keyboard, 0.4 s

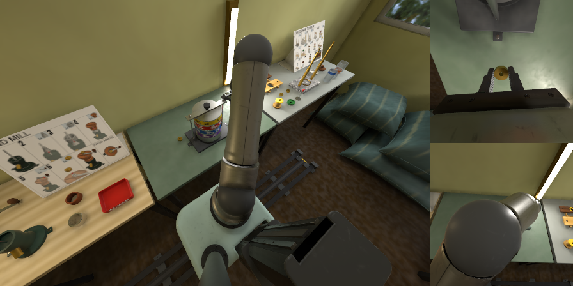R 118 647 661, 0 100 0, -67 0 75, 29. Camera 730, 0 84 54, 100 0 0

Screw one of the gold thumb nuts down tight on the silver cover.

> a6 r97 s6 q13 x29
